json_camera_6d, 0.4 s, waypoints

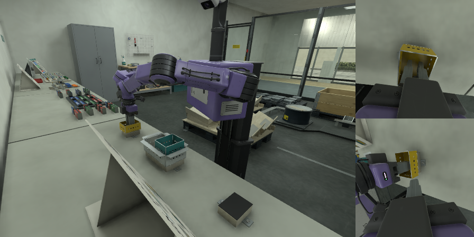R -279 -52 1009, 30 93 -23, -58 37 72, 0. L -255 38 950, -4 93 37, -64 -30 70, 16. Base. Camera 426, 2 -94 -35
{"right": {"position": [-0.279, -0.052, 1.009], "rotation": [-0.754, 0.080, -0.652, -0.585, 0.369, 0.722], "gripper": 0.000}, "left": {"position": [-0.255, 0.038, 0.950], "rotation": [-0.764, 0.214, -0.609, -0.644, -0.304, 0.701], "gripper": 0.016}, "base": [0.000, 0.000, 0.000]}

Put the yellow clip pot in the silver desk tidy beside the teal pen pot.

{"right": {"position": [-0.278, -0.056, 1.011], "rotation": [-0.753, 0.085, -0.653, -0.584, 0.372, 0.722], "gripper": 0.000}, "left": {"position": [-0.256, 0.039, 0.950], "rotation": [-0.765, 0.214, -0.608, -0.644, -0.279, 0.712], "gripper": 0.043}, "base": [0.000, 0.000, 0.000]}
